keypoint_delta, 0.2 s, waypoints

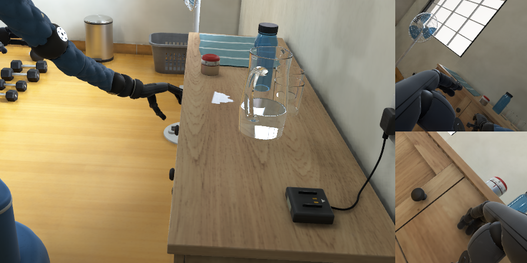R -49 626 1396, 58 81 3, 73 -54 42, 63, tips 17 7 124, 27 87 125, 6 87 124, -16 83 121. L -552 435 1417, 88 13 -45, -47 18 -86, 96, tips 17 13 122, 29 -106 124, 6 -107 125, -18 -107 121. Camera 1311, 3 45 89, 100 -6 0

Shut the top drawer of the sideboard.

R491498497493504497502500502t500498500i500503500m500503500r498525497 L501500500500500500500500500
